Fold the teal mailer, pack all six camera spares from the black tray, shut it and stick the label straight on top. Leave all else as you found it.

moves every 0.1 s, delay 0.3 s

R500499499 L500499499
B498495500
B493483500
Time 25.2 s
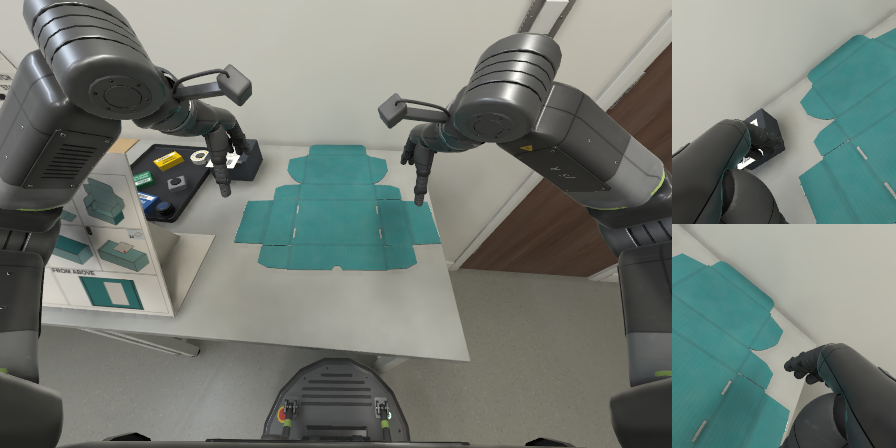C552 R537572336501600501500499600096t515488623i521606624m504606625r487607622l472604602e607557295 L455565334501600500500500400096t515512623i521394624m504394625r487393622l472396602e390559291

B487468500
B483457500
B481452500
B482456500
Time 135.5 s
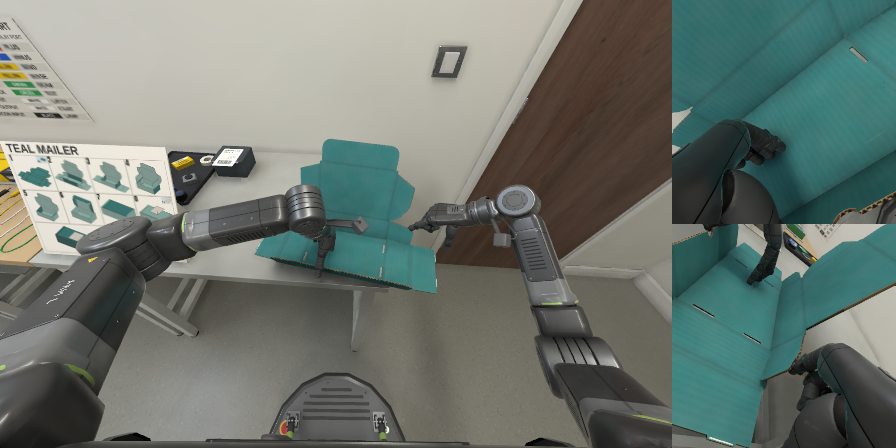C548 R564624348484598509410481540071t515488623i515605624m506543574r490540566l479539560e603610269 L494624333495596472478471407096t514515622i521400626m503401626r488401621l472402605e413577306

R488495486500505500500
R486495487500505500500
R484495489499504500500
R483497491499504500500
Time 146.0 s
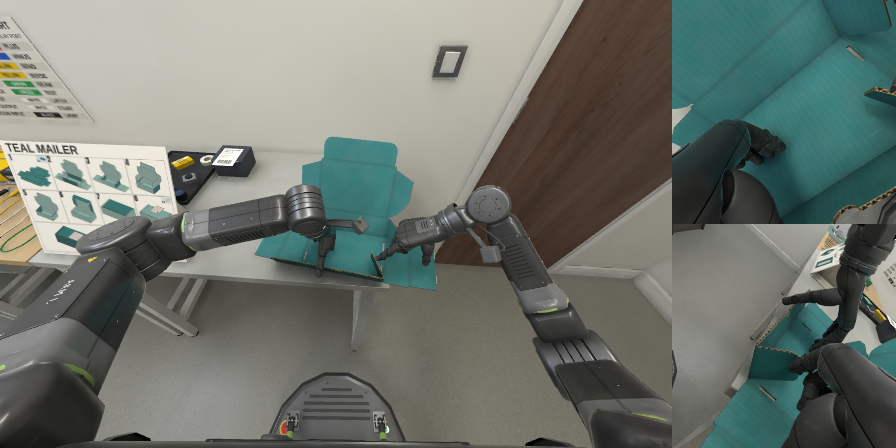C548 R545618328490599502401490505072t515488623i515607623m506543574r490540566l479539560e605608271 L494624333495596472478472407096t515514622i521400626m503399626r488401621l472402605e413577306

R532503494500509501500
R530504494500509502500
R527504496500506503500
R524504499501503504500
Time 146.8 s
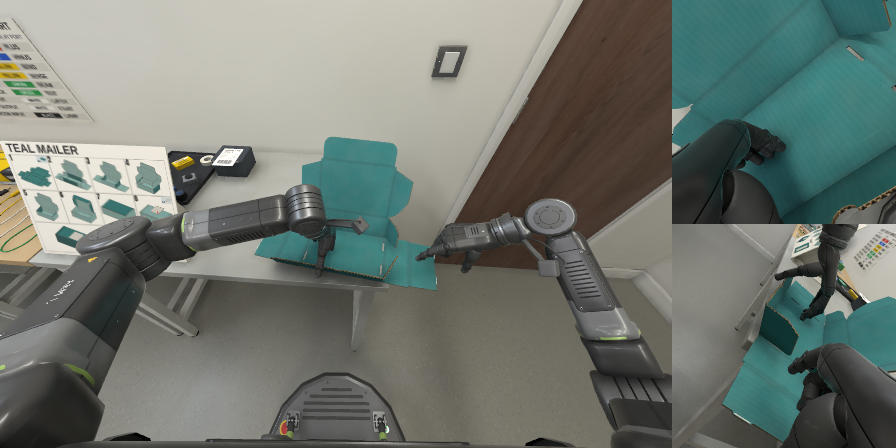C548 R567620326484599505403483519071t515488623i515605624m506543574r490540566l479539560e615605256 L494624333495596472479472407096t515514622i521400626m503399626r488401621l472402605e413577306

R519504501504500518500
R516504502504500518500
R513505502503500518500
R509505502503500518500
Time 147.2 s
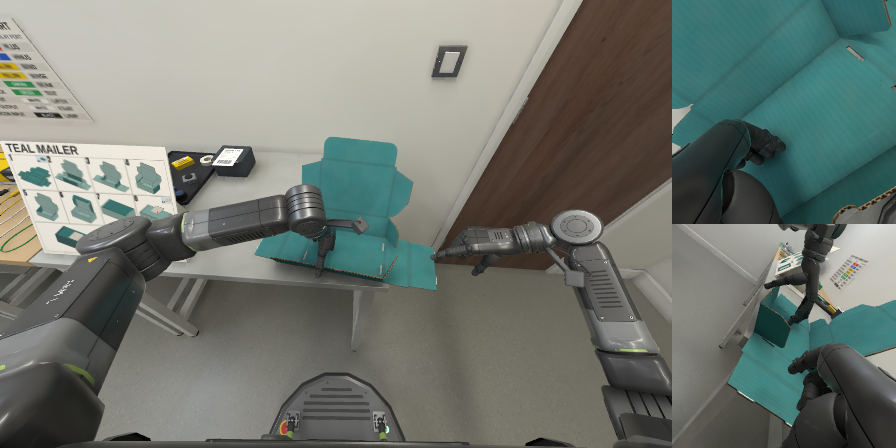C548 R577621326464593509409463518071t515488623i515605624m506543574r490540566l479539560e614608250 L494624333495596472479472407096t515514622i521400626m503399626r488401621l472402605e413577306

R505506502503500517500
R502508502503500517500
R500510503504500517500
R498512503504500518500
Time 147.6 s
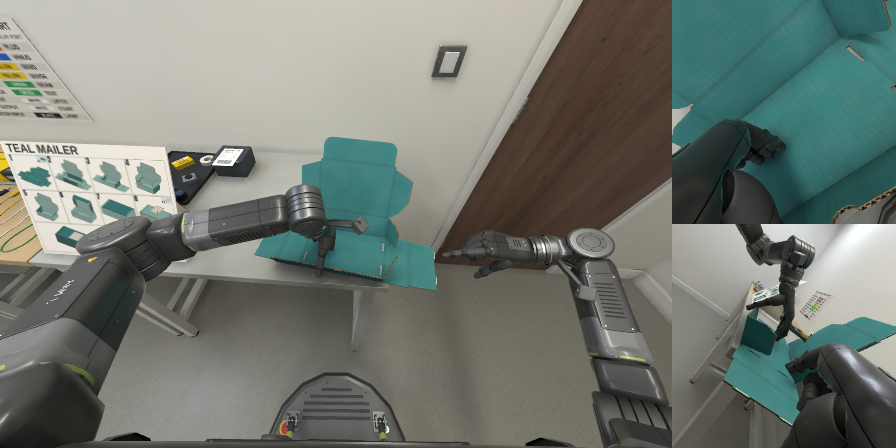C548 R581622327441580514422440516071t515488623i515605624m506543574r490540566l479539560e610612249 L493624333495596472479472407096t515514622i521400626m503399626r488401621l472402605e413577306

R497514503504500518500
R496515503503499518500
R496515503503500516500
R495514503503500515500
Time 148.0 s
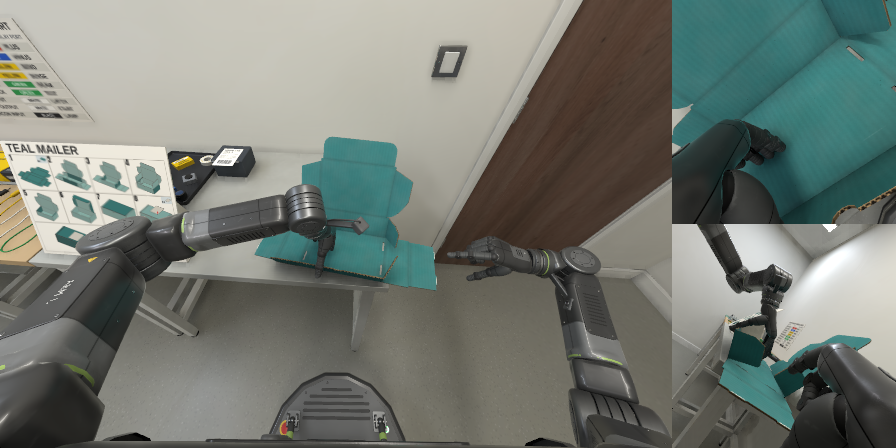C548 R581626327424562518439422512071t515488623i515605624m506543574r490540566l479539560e604617251 L493624333494596472479472407096t515514622i521400626m503399626r488401621l472402605e413577306

R495512503502500512500
R495510503502500509500
R497506502501500505500
hold
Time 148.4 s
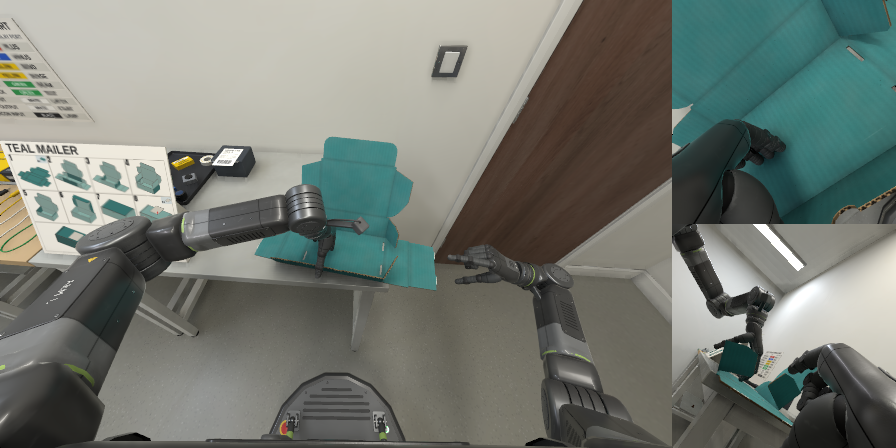C548 R579630328413545520456410508071t515488623i515605624m506543574r490540566l479539560e599619254 L494624333495596472479472407096t515514622i521400626m503399626r488401621l472402605e413577306

hold
hold
hold
Rm500500501
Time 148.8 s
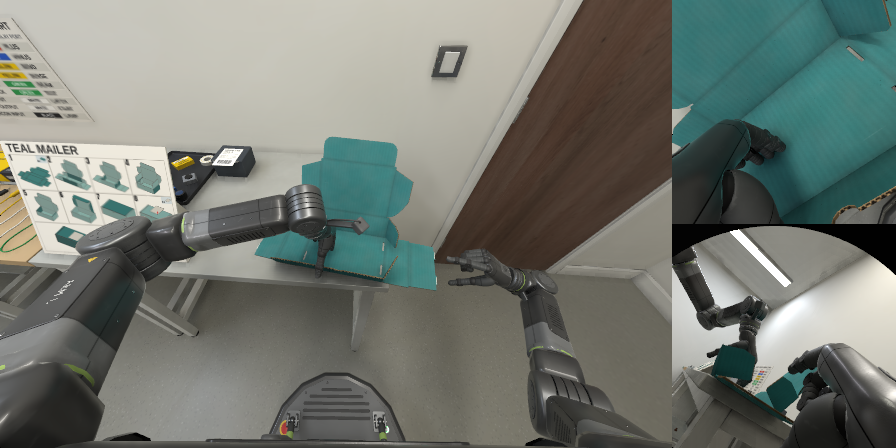C548 R578633328409536520464407507071t515488623i515605624m506543574r490540566l479539560e596620257 L494624333495596472478472407096t515514622i521400626m503399626r488401621l472402605e413577306

Ri502501501m499501514r500499505l500499501
Ri504501501m498514535r499500526l501498516
Ri505500501m498545547r496531552l499512540
Rm499553534r497557549l494545545
Ri502500500m500543514r498564525l492565524
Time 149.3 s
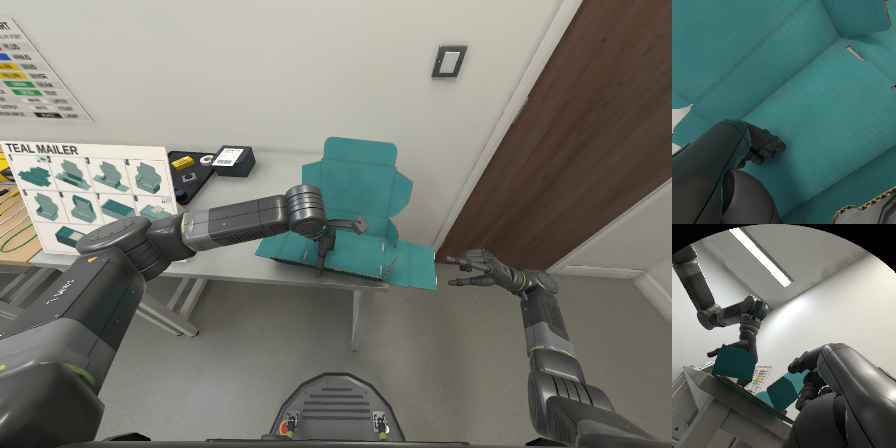C548 R578633328409536520464407507072t515488623i516606624m506543583r490539569l479538561e596620257 L494624333495596472478472407096t515514622i521400626m503399626r488401621l472402605e413577306

Rm500524501r501534504l495548504
Rm500512500r501515498l499523494
Ri501500500m500501500r500504499l500505498
Rt500504501i500496500m500495500r500497499l500499501
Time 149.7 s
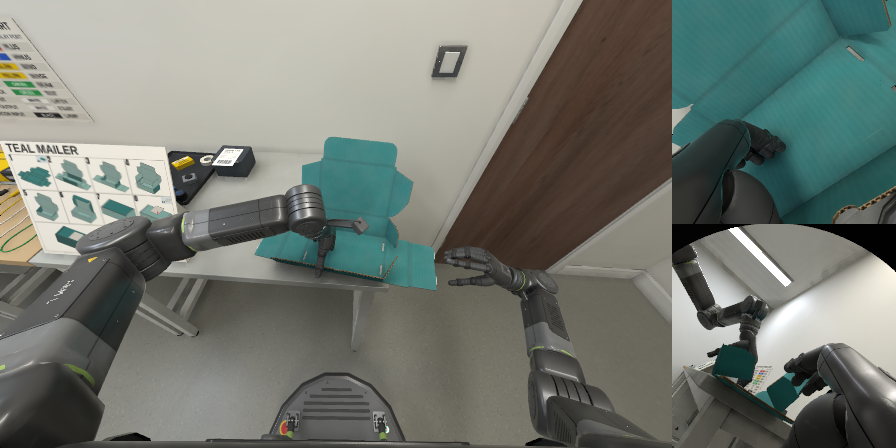C548 R578633328409536520464407507096t515488623i521604625m504598626r487598623l472591608e596620257 L494624333495596472478472407096t515514622i521400626m503399626r488401621l472402605e413577306

R498500501t500505501i500496500m500495500r500495500 L499509502
R497500502500500501500t500509501i500493500m500492500r500491500l500493503 L499509503
R495500502t500513501i500496499m500489500r500488500l500495502 L499509503
R494500502500500502500t500512500i500496498m500488500r500489500l500493503 L499509504
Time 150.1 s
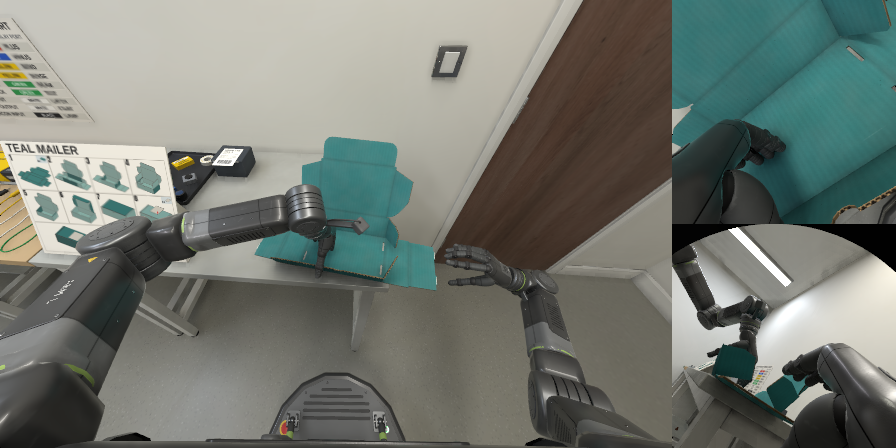C548 R578633328409536520464407507094t515490624i521598626m504601625r488601622l472600605e596620257 L494624333495596472478472407096t515514622i521400626m503399626r488401621l472402605e413577306

R493500502t500511500i500494499m500488500r500488500l500491501 L499510504
R493500502500500501500t500510500i500491500m500488500r500488500l500489500 L499510505
R492500503500500501500t500511500i500489500m500488500r500488500l500490500 L499510504
R491500503t500510500i500490500m500488500r500488500l499490500 L499509502t501489502i500502501m501498500r500501500
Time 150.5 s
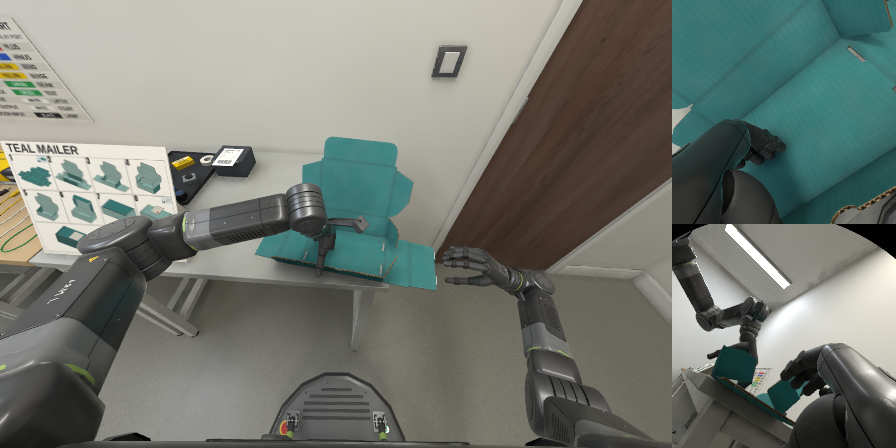C548 R576633328408535520466406507071t515504625i521591626m504589625r488588622l473589609e595620257 L494624334495596472478471407096t514514622i521400626m503400626r488401621l472402605e413577306

R491499502t500509500i500489500m500489500r500490500l500494500 L498509501t500491500i500501500m501497500r500503500l500502501
R490499502t500509500i500488500m500494500r500495500 Lt500491500i500502500
R488499503t500500499i500499500m500499500r500497500l500496500 Lt500492500i500501500m500497500
R485500504t501510498i500494499m500495499 Lt500492500i500503499m500499500r500503500l501502501
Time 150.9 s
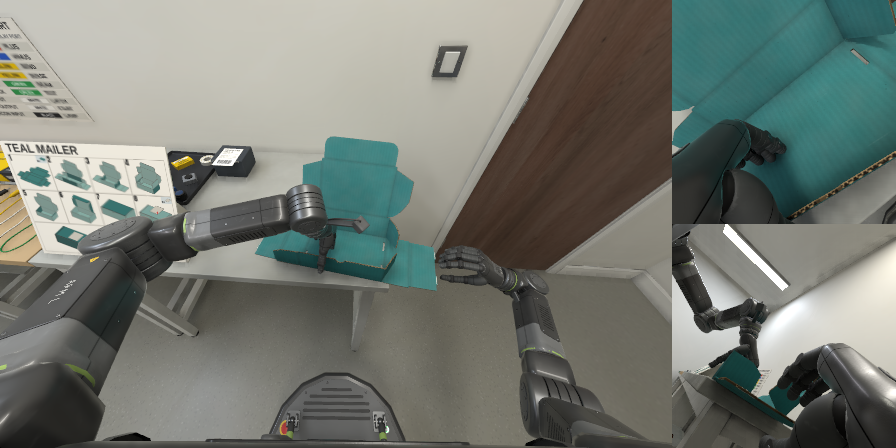C548 R573632328408534520467406506041t515518625i521577626m504571626r488571622l472574609e593622256 L494625335495596474478473406079t515499626i521404627m504406625r488402621l472402606e413577306

R482500505t500502500m500498500l500498500 Lt500491500i500504499m500499500r500503500l501503501
R483500505t500503501i500495500l500499500 L498508499t500490500m500501500
R485500504t500504500i500497500m500499500 Lt500488499i500508500m500504500r500503500l500503501
R490500503t501516496i500492498m500496498 Lt500487499i500510501m500505500r500504500l500502501
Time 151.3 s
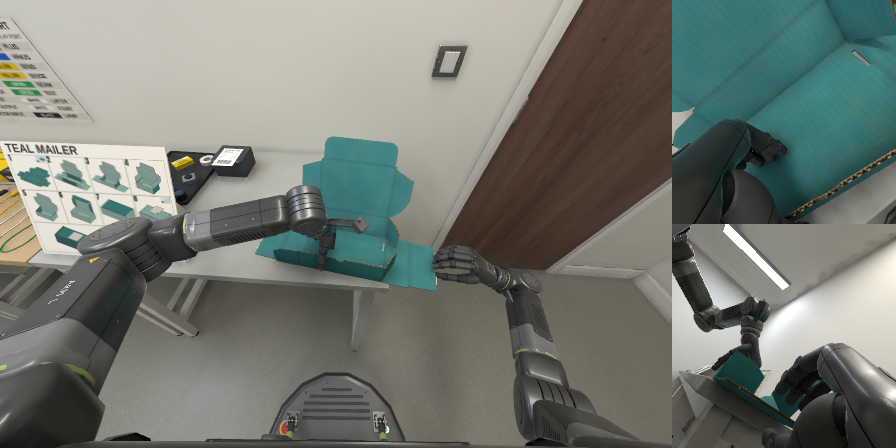C548 R567632330408534520467406507027t515526624i521569625m504566625r488568622l472570609e590623255 L494625336496597475478474406073t515492625i520404626m504405625r488406621l472405607e413578306

Rt500501500i500501500m500501500 Lt500486499i500513501m500506500r499505500l500503501
Rt499495501i500503501 Lt501484498i500515500m500506499r499506500l500505501
Rt499491502 Lt501483498i500516500m500506500r500505500l500505501
Rt500496500i500501500 Lt501486498r500504500l500504500
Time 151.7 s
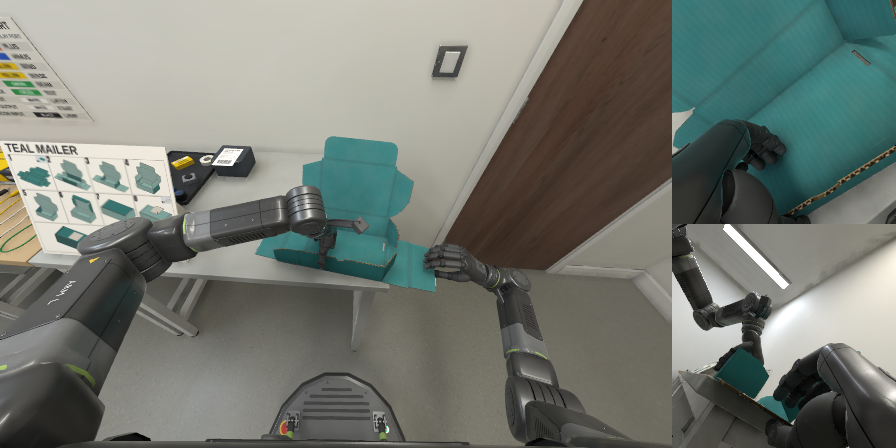C548 R563632331408534520467406507015t516534623i521563624m504564624r488568622l472570609e588624255 L494625336496597475478475406065t515487625i520405625m504410625r488409621l473408608e413578306

Rt500499500 Lt500491499i500506500m500505500r500507500l500506500
Lt500495500i501502500m500503500
R499499499 Lt500498500i501499500m500501500l500503500
Lt499500500i500498500m500499500
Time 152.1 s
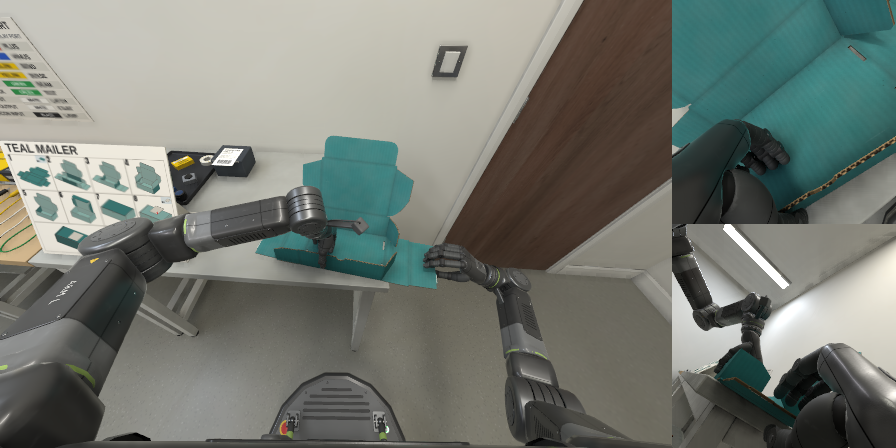C548 R563632330408534520467406506027t515526624i521567625m504568625r488568622l472570609e588624255 L494626335495596473478473406048t516481624i520420625m504417625r487417621l473416609e413578305

Lt500501500i500497500
Li500496500m500498500
Lt500501500
hold
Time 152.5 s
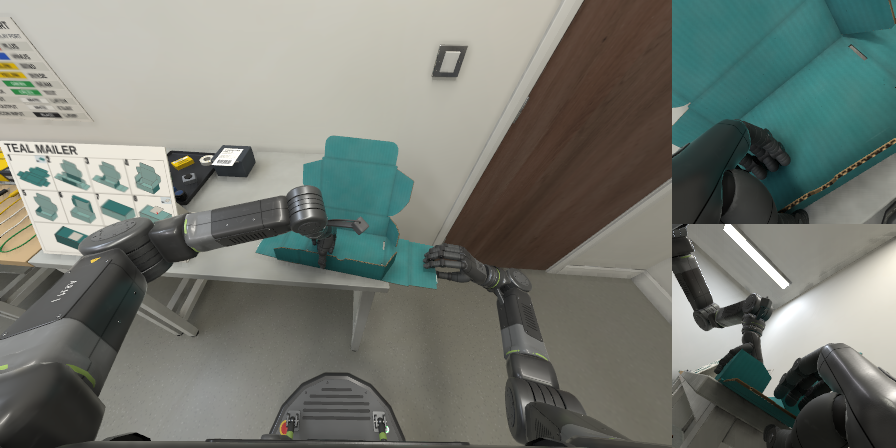C548 R563632330408534520467406506027t515526624i521567625m504568625r488568622l472570609e588624255 L494626335495596473478473406049t516483624i521421625m504418625r487421621l473418609e414578305

Lt499501500i500495501
L498504499499500501500
L498503497t500501500
L498503496t500503500i500493500m500496500r500497500l500498500
L497503495i500496500m500499500l500497500
L497503495t500509500i500492500m500495500r500490500l500492500
L497503495t500513500i501488500m500491501r500487500l500491499
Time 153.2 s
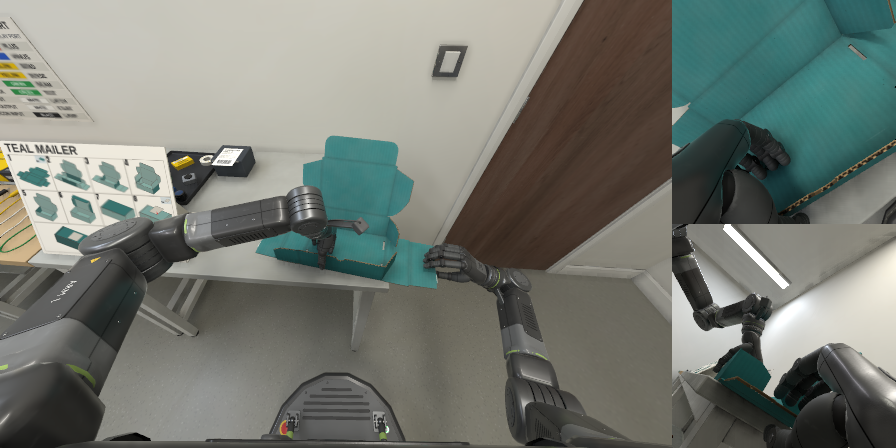C548 R563632330408534520467406507027t515526624i521567625m504568625r488568622l472570609e588624254 L494626334495596473478473406054t515487624i521419625m504416625r487420621l473418609e413578305

L497503495t500513500i500487500r500490500
Lt500509499i501486499m500493500l500495498
L498504498t500505499i500487499m500494500
Lt500499500i501487498m500495500
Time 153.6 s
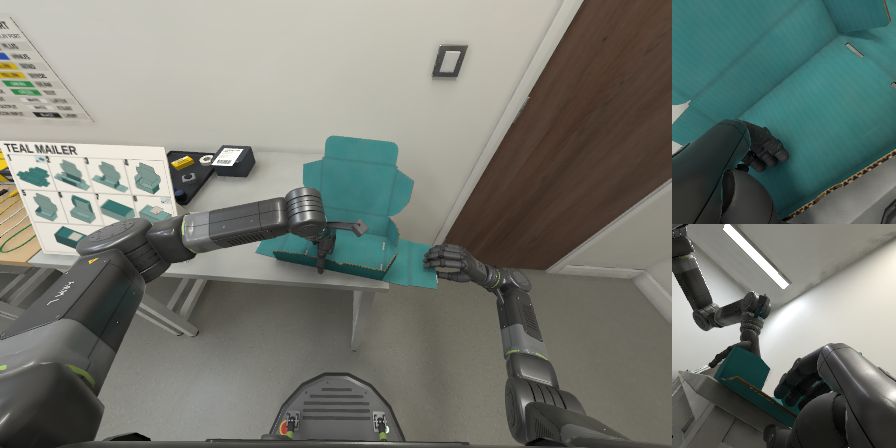C548 R563632330408534520467406507027t515526624i521567625m504568625r488568622l472570609e588624255 L493625333495596473478473406070t515498624i521414626m504411625r487409622l472409608e413578305

Lt500496501
Li501488498m500496501
hold
Rm500499500r500499500l500499500 Lt500497501
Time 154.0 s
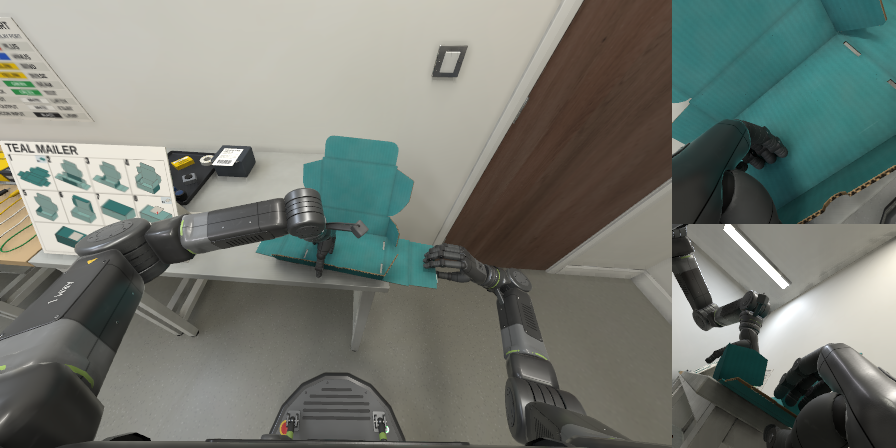C548 R563632330408534520467406506027t515526624i521567625m504568625r488568622l472570609e588624255 L493625333495596473478473406081t515503624i521407625m504406625r487407622l473406608e412578305

Rt500505500i500496500m500495500r500495500l500495500 Lt500497500m500498500
Rr500495500l500495500 Lt500495500i500501500m500501500r500505500l500503501
Rt500505500i500496500m500495500r500495500l500494500 Lt500491501i499505501m500502500
Rt500504500i500495500m500495500r500495500l500494500 Lt500487501i499508501m500504500
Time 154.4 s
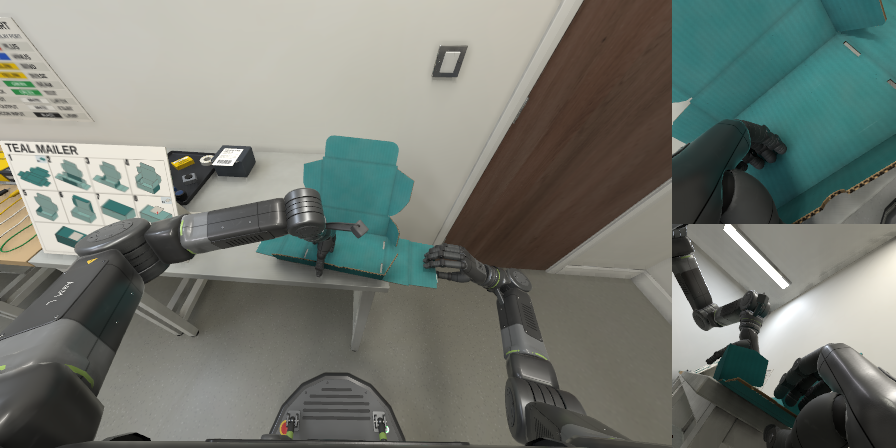C548 R563632330408534520467406506024t515527624i521566625m504566625r488567622l472568609e588624255 L493625333495596474478473406081t515501625i521404625m504406625r487407622l473406608e412578305

Rt500504500m500495500r500495500l501494500 Lt500492501i499505501m500502500
Rt500504500i500495500m500495500r500495500l501494500 Lt500496500i500505500m500502500r500502500l499500500
Rt500504500i500495500m500495500r500494500l500494500 Lt500501500r500503500
Rt500504500i500495500m500494500r500495500l500494500 Ll499500500
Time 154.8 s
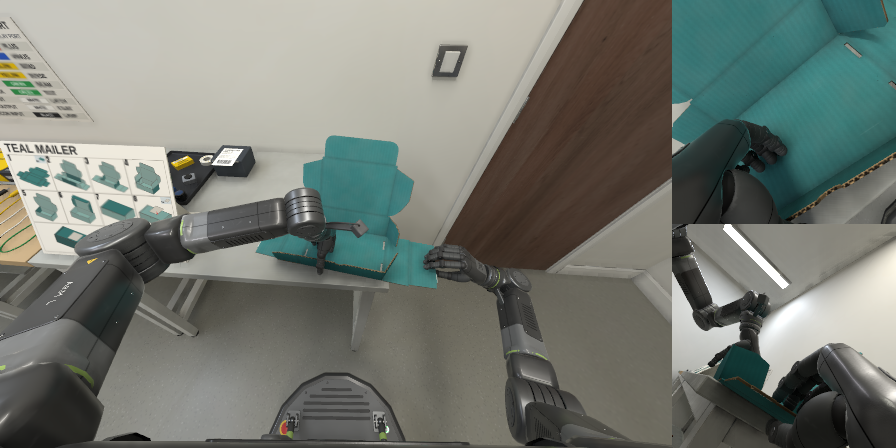C548 R563632330408534520467406507013t515532624i521561625m504560626r488561622l472561610e588624254 L493625333495596474478473406070t515493625i521407626m504409625r487411622l473412609e412578305

Rt500504500i500495500m500494499r500494500 Lt500501500m500501500r500502500l500500499
Rt500505500i500495500m500500499 Lt500501499i500503500
Rt500505498i500498499m500498498r500496500l500497500 Lt500502499
Rt501513495i500495497m500496498r500497499 Lr500501500
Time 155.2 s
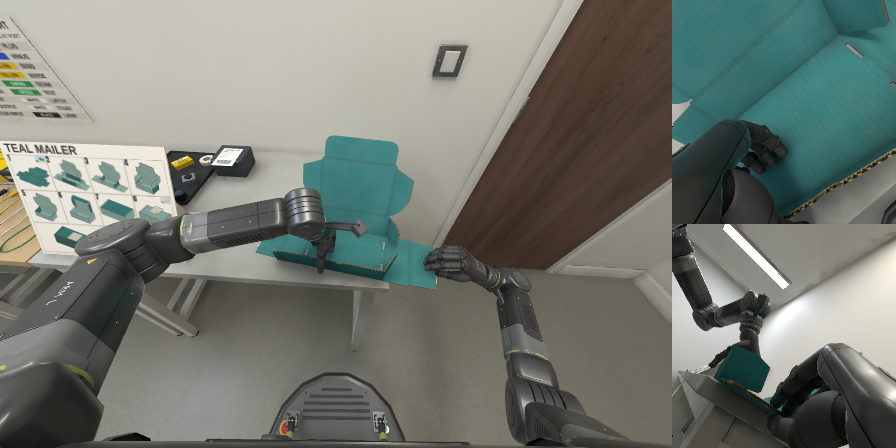C548 R563632330408534520467406507003t515537625i521555626m504555626r488553622l472553610e588624254 L493625333495596474478473406069t515493625i521408625m504410625r487414622l473415610e412578305

Rt502520492i499491496m500494498r500496498 Lt500499500i500504501m500502500r500502500l499498498
R499500500500500500500t502519492i499491496r501495498 Lt500499500
Rm500494498r501495498
hold
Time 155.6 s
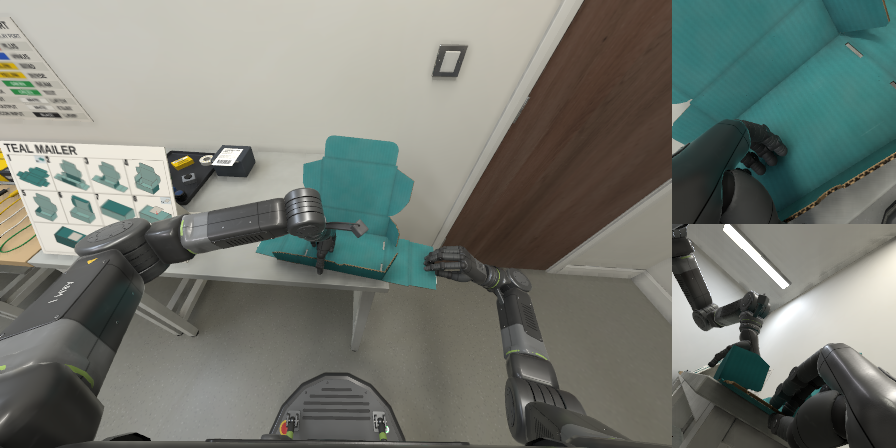C548 R563632330408533521467406506000t515538624i521554625m504554625r487552623l472551610e588624254 L493625333495596474478473406071t515495624i522408625m504411625r487415622l473416611e412578305

Rt502518493
R499498500499500499500
R498493499499500495500
R497488498498501491500
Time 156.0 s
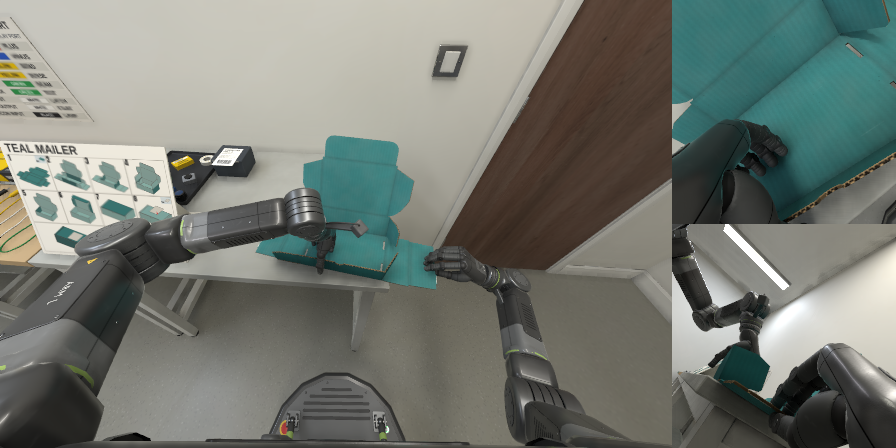C548 R563632330408533521468406506000t515539624i521553625m503553625r487552622l472550610e588624255 L493625333495596474478474406070t515495624i522408625m504412625r487416622l473415609e412578305

R496484498497501488500
R495483498496502487500
R494485499496501486500
R494487499496501485500
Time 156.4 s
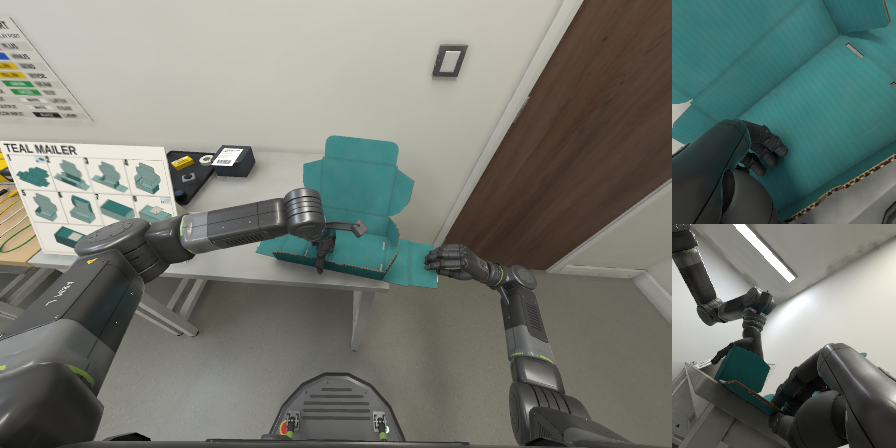C548 R563629330412542521458409508000t515539624i521553625m503553625r487552622l472550610e590624251 L493625333495596474478473406070t515495624i521408625m504412625r487416622l473415609e412578305

R493488501496500485500
R493489501496500484500
R492491502496500484500m501496498r501495497
R491492502496500484500
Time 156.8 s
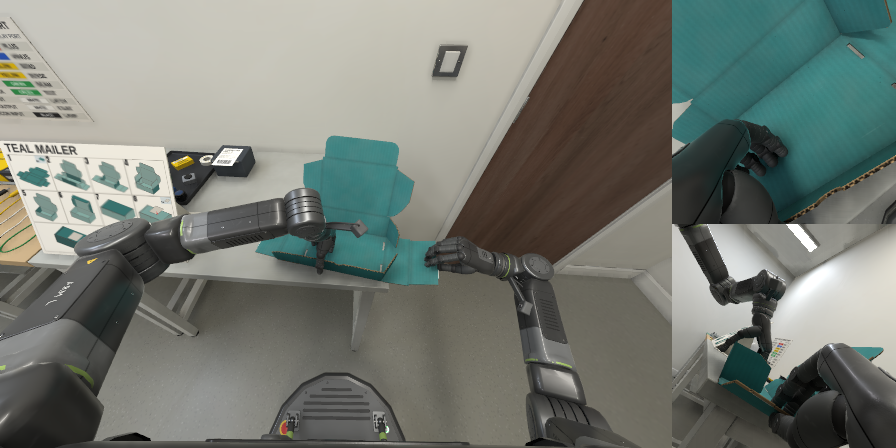C548 R561625329423560519441420513000t515539624i521552624m503553625r487552622l472550610e595622248 L493625333495596474478473406069t515495624i521409625m504412625r487416622l473415609e412578305

R491492502496500484500
R490493502496500484500
R490493502496500484500
R489493503496500484500
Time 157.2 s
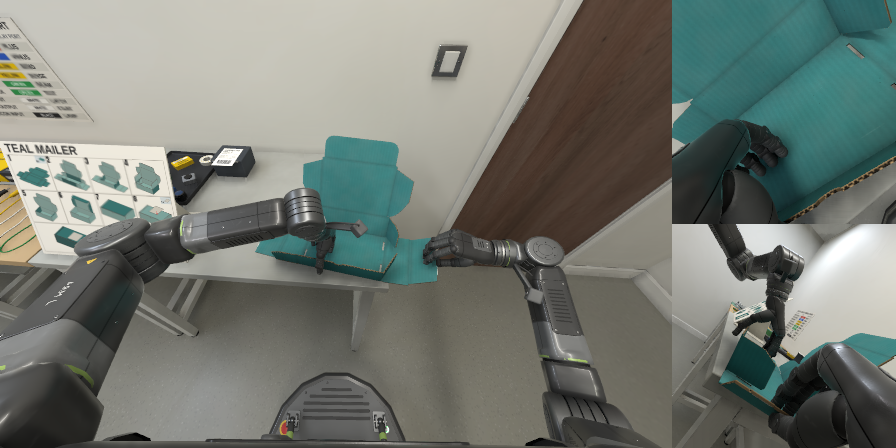C548 R560622330436575516426434516000t515538624i521552624m504552625r488551622l472550610e599620249 L493625333495596474479473406069t515495624i521409625m504412625r487416622l473415609e412578305

R489494503496500484500
R489494503496501484500
R489495503496501485500
R488496503496500485500
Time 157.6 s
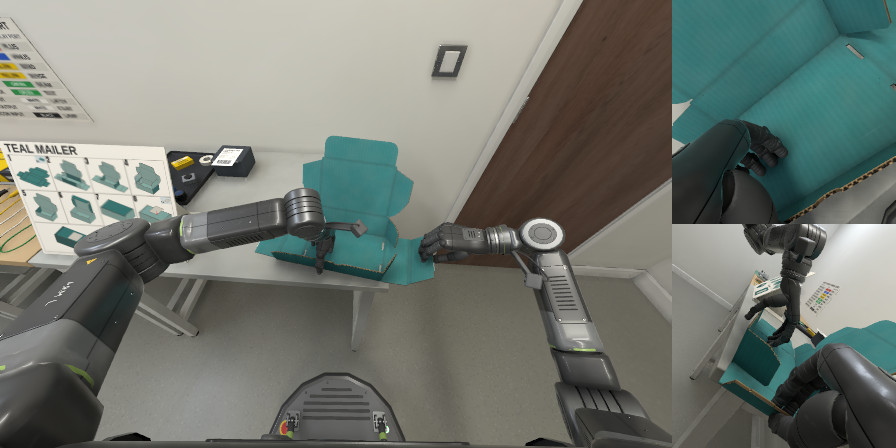C548 R557620330454588512414453519000t515538624i521552624m504552625r488551621l472550610e604615253 L493625333495596474479473406069t515495624i521410625m504412625r487416622l473415609e412578305

R488498502496500484500
R489499502496500484500
R489500502496500484500
R488499503496500484500t502519492i500494498m500497499r501496498
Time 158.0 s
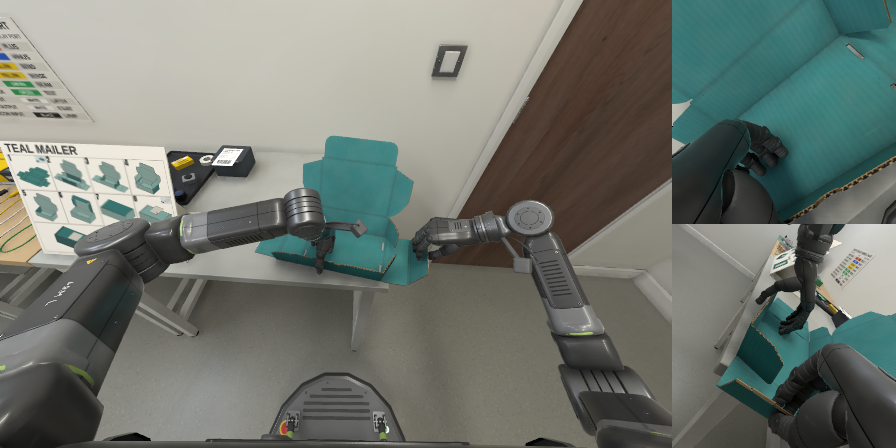C548 R554618331474596507406474521000t515539624i521552624m504552625r488551621l472550610e607611259 L493625333495596474479473406069t515495624i521410625m504412625r487416622l473415609e412578305

R488499503497500484500
R488499503497500484500
R488500502496500484500
R488500503496500484500
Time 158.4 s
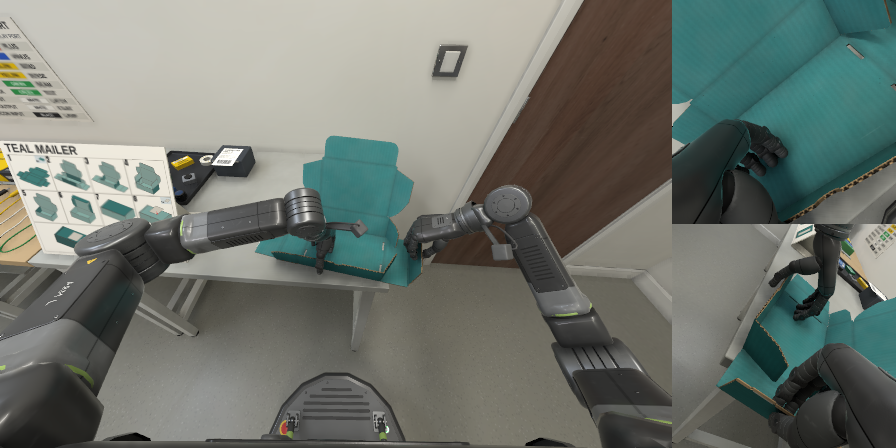C548 R552618332497600502402496522000t515539624i521552624m504552625r488551622l472550610e607606268 L493625333495596474479473406069t515495624i521410625m504412625r487416622l473415609e412578305

R487502503496500483500e490485527
R487503503496500482500e492481528
R488503503496501484500e494479526
R491503502497501487500e494483520
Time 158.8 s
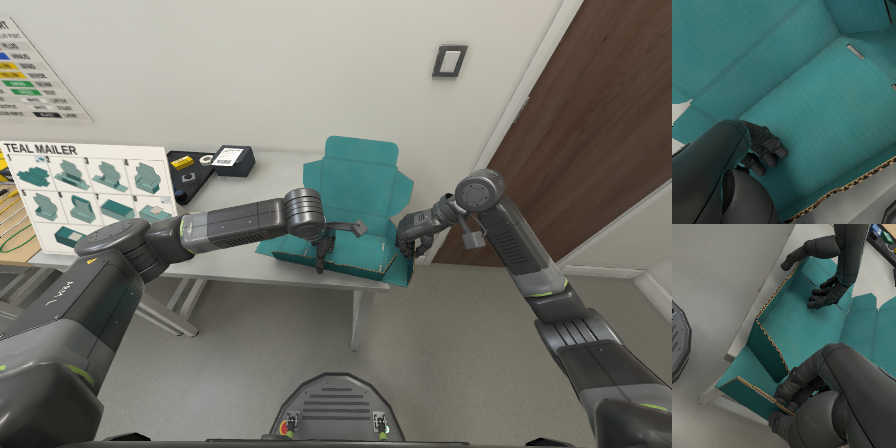C548 R549618332519598497404519521000t515539624i521552625m504553625r488552622l472551610e603603278 L493625333495596474478473406069t515495624i521410626m504412625r487416622l473415609e412578305

R495502501e497490511
R498501500500500497500
hold
hold
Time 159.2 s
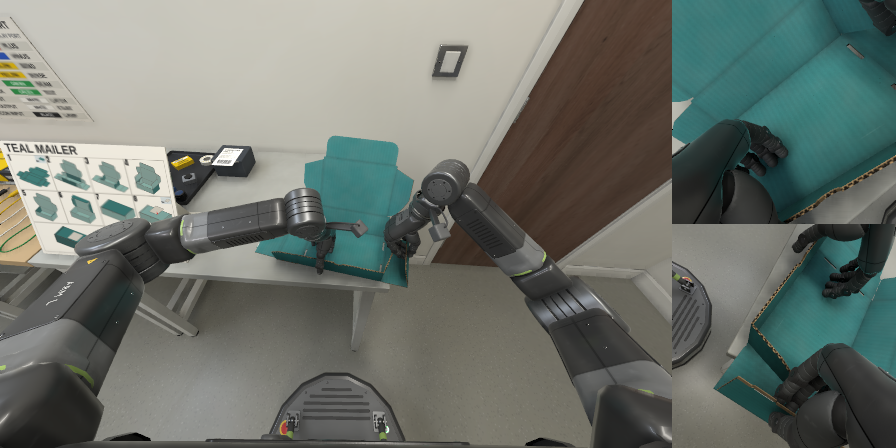C548 R545619333539592493410540520000t515539624i521552625m504553625r488552622l473551610e600594289 L493625333495596474478473406069t515495624i521410626m504412625r487416622l473415609e413578305

R500500500500500501500
R502500499501500505500t503527488i499489495m501494497r500495497l500499499e510497493
R505500499502500509500t503523490i499490496r500496498e519494487
R509500498503501513500t501508497i500497498m500498499r500498499l500499500e524496480
R510500498503501516500t500499500i500501500m499501500r501500500l500501500
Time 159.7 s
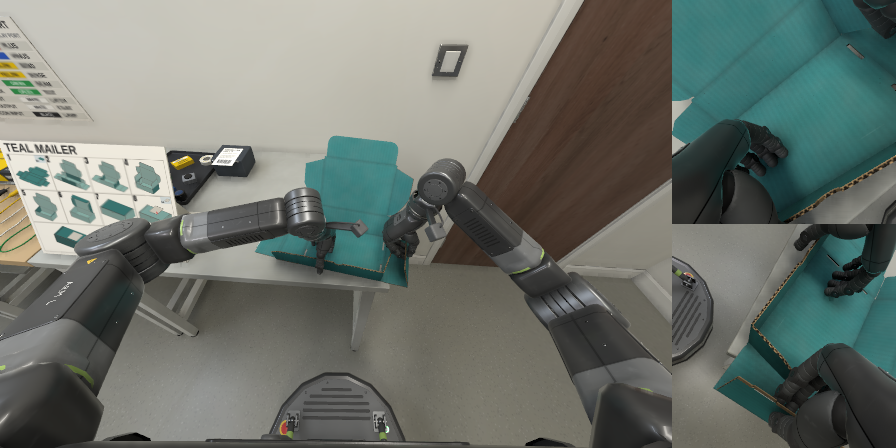C548 R545619333539592493411540520000t515539624i521552625m504553625r488552622l472551610e600594289 L493625333495596474478473406069t515495624i521410626m504412625r487416622l473415609e413578305

R511500497504501518500t500499500i500502500m499502500r500501500
R511500497504500519500i500501500m500501500r500501500l500501500
R510499497505500519500t500500499i500501500m500501500r500502500l500502500
R509499498505500519500t500498499i500503500m500503500r501503500l500503500
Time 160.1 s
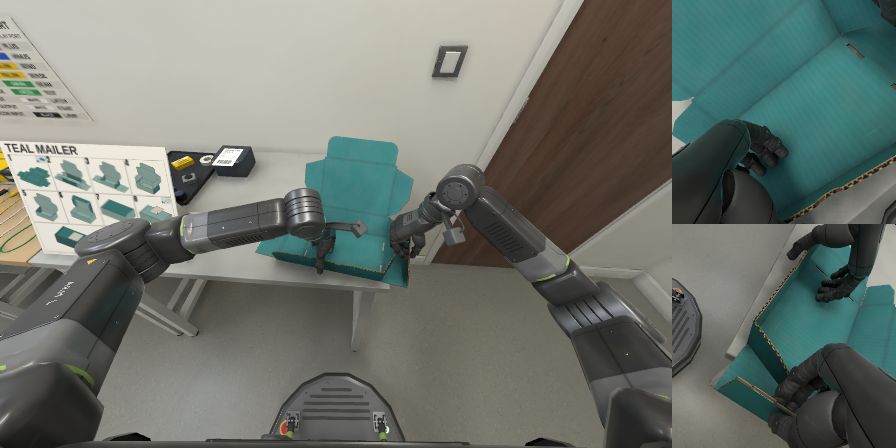C548 R547619333525597496406525521000t515538624i521552624m504553625r488552621l472551610e608593283 L493625333495596474478473406069t515495624i521410626m504412625r487416622l473415609e413578305

R508499498505500519500t500492500i500509501m500510500r501508500l500509500
R507499498504500518500t500495500i500505500m500506500r500507500l500507500
R506499498504500518500t500491500i500508500m500508500r499509500l500509500
R506500499504500517500t500494500i500504500m500504500l500507500
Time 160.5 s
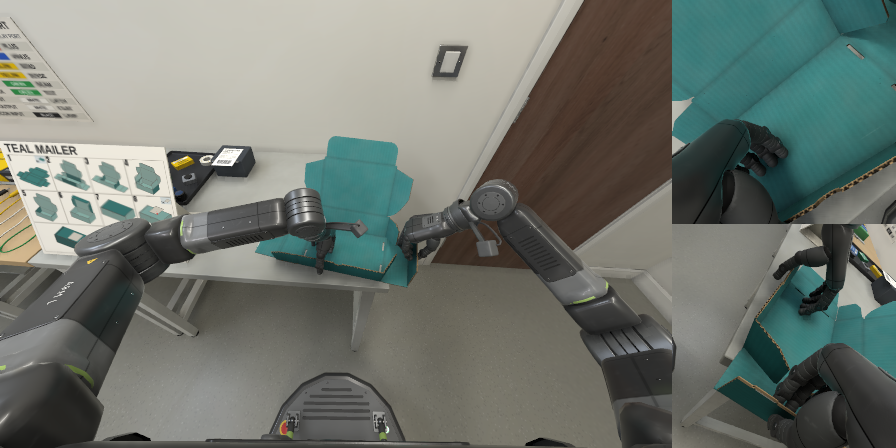C548 R551620332496600502402496522006t515535623i521555624m504556625r488555621l473554609e617596268 L493625333495596474479473406069t515495624i521410626m504412625r487416622l473415609e412578305

R505500499504500516500t500489500i500509501m500508500r500509500l500509500
R504500499504500516500t500497501i500504501m500504501r500505500l500507500
R503500498504500516500t500495500i500508500m500508500r500508500l500510500
R503501499504500517500t500500501i500504500m500504500r500504500l500506500
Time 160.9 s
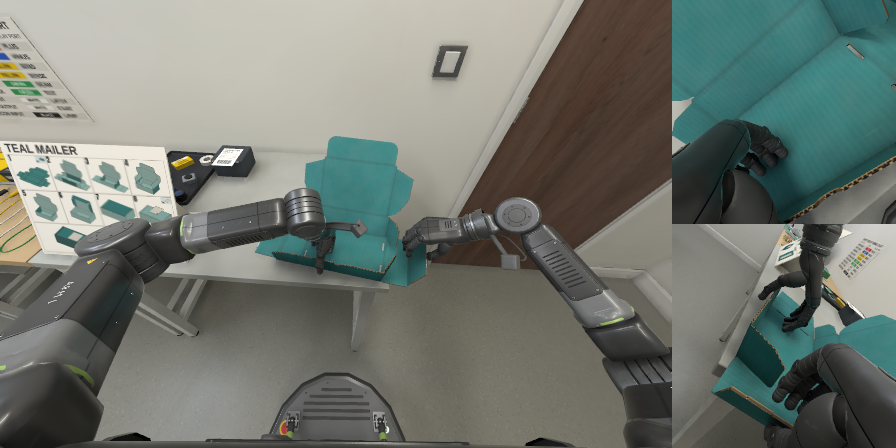C548 R552620332475596507406474521023t515526624i521563625m504564625r488564621l473564609e619598260 L493625333495596474479473406069t515495624i521410626m504412625r487416622l473415609e412578305

R503501499503500516500t500494500i500509500m500508500r500508500l500509500
R503501499504500517500t500498500i500503500m500502500r500502500l500502500
R501501499504500517500t500493500i500507500m500507500r500507500l500506500
R499502499504500518500t500498500i499502500m500502500r500502500l500501500
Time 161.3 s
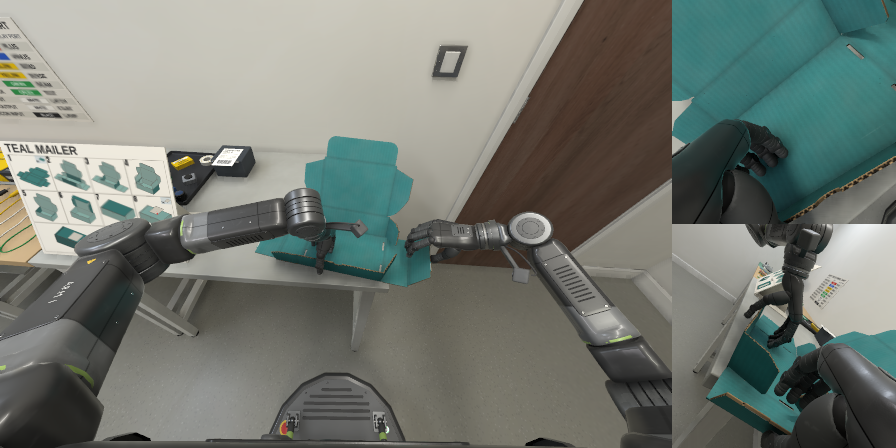C548 R553620332454588512414452519037t515520624i521571625m504572625r488572621l473574609e617603253 L493625333495596474479473406069t515495624i521410626m504412625r487416622l473415609e412578305

R496503501504500518500t500493500i499507500m500507500r500507500l500506500
R494504501504500518500t500498500i500502500m500502500r500502500l500502500
R493503501504500516500t500493500i500507500m500507500r500507500l500507500
R494503501503500513500t500489500i500510500m500510500r500510500l500509499
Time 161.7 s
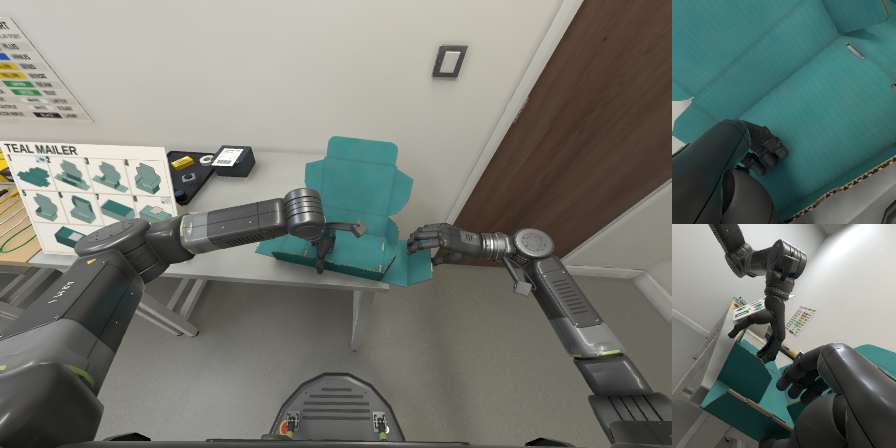C548 R553620332434573517428432516049t515514625i521578625m504578625r488579622l473580610e612610249 L493625333495596474479473406069t515495624i521410626m504412625r487416622l473415609e412578305

R496501501502500508500t500485500i500515500m500515500r500515500l500511497
Rt500484499i500513500m500516499r500513500l500511496
Rt500490499i500508500r500510500
Rt500496500i500506500m500506500r500506500l499507497
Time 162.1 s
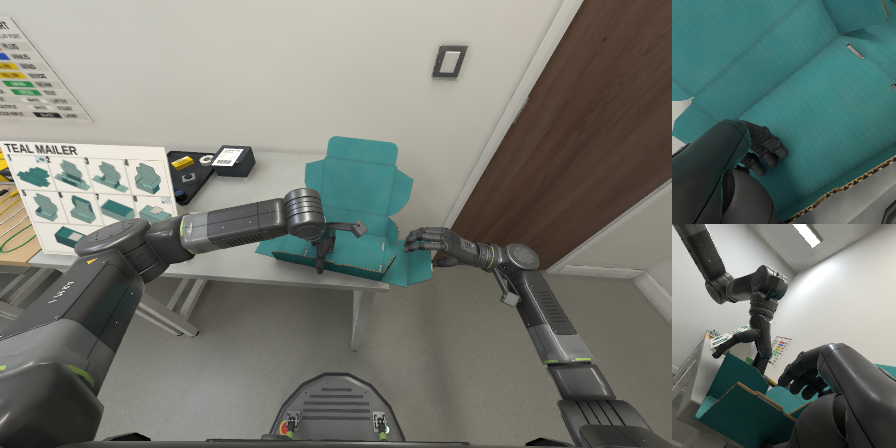C548 R550621332419554520447416512069t515504625i521588626m504588626r488589622l473591609e603618248 L493625333495596474479473406069t515495624i521410626m504412625r487416622l473415609e412578305

hold
hold
hold
hold
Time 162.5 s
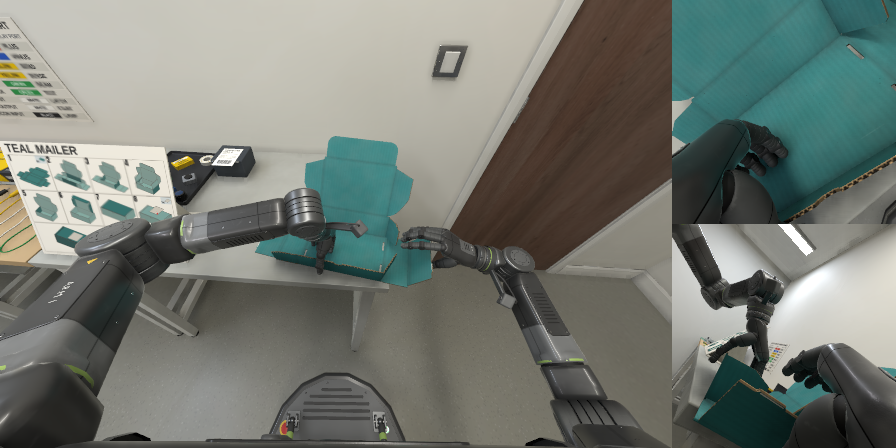C548 R550621332418553520448415512094t515491624i521600626m503601625r488601622l472600605e603618248 L493625333495596474479473406069t515495624i521410626m504412625r487416622l473415609e412578305

hold
R493502501501500504500t500497499i500503499m501503500r500504500l500503498
R487505502502500507500
R483504503502500508500
R484501504501500505500
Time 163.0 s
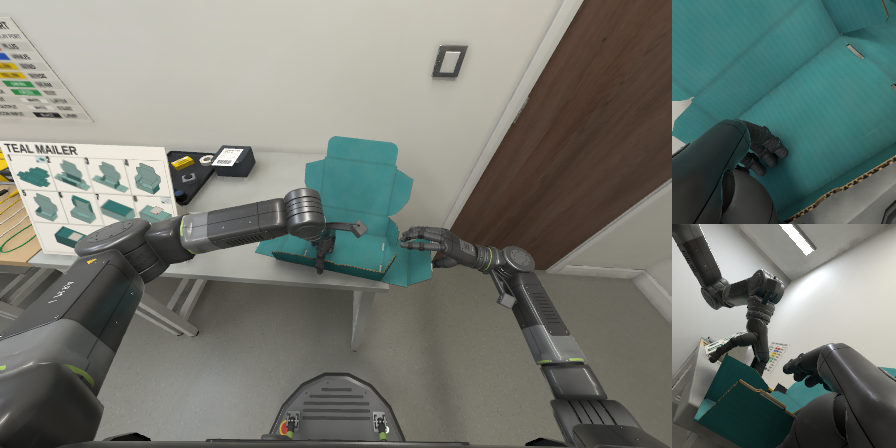C548 R550621332418553520448415511095t515492624i521602625m503602625r487602622l472601604e603618248 L493625333495596474479473406069t515495624i521410626m504412625r487416622l473415609e412578305

R485495504
R487489503500500499500
R490484502500500497500t501500500e506496503
R492482501t501502501e508495503
